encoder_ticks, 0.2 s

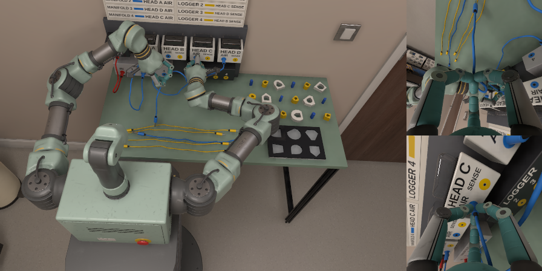R joints 88 42 -101 109 24 -77 -57, 695 -191 1048, 98 3 -20, -20 8 -98, 7, tips 0 -10 145, 9 6 146, -11 8 145. L joints 92 9 -62 79 -124 115 93, 524 -75 1104, 0 -42 -91, 51 78 -36, 0, tips 0 8 133, 6 -5 132, -8 -5 132. Torso joints 345. Base. Camera -302 -199 2035, 53 -3 -85, 2 -100 5
3046,2523,904,3289,2317,1177,1400,7,0,-10,145,9,6,146,-11,8,145,3090,2148,1338,2943,635,3361,3104,0,0,8,133,6,-5,132,-8,-5,132,345,0,0,2048

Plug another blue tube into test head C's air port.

3046,2516,903,3270,2312,1189,1398,16,0,11,133,-18,-10,124,16,-9,124,3088,2149,1338,2945,635,3359,3106,6,0,-8,120,-12,7,115,10,5,115,345,0,0,2048
